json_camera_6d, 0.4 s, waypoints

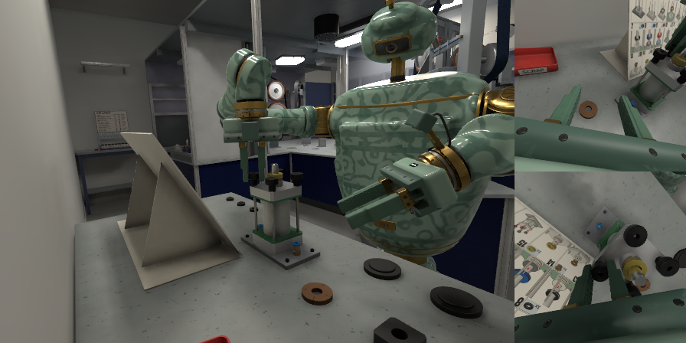R -7 9 580, 4 98 18, 100 -3 -6, 22. L 141 60 410, -87 45 19, 12 -18 98, 57. Base. Camera 1125, -5 -98 -18
{"right": {"position": [-0.007, 0.009, 0.580], "rotation": [0.053, -0.180, 0.982, 0.998, -0.033, -0.060], "gripper": 0.022}, "left": {"position": [0.141, 0.060, 0.410], "rotation": [-0.476, -0.873, -0.107, 0.116, -0.183, 0.976], "gripper": 0.057}, "base": [0.000, 0.000, 0.000]}

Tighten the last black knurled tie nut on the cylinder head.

{"right": {"position": [-0.008, 0.009, 0.580], "rotation": [0.106, -0.175, 0.979, 0.993, -0.028, -0.113], "gripper": 0.033}, "left": {"position": [0.141, 0.060, 0.410], "rotation": [-0.477, -0.873, -0.107, 0.116, -0.183, 0.976], "gripper": 0.057}, "base": [0.000, 0.000, 0.000]}
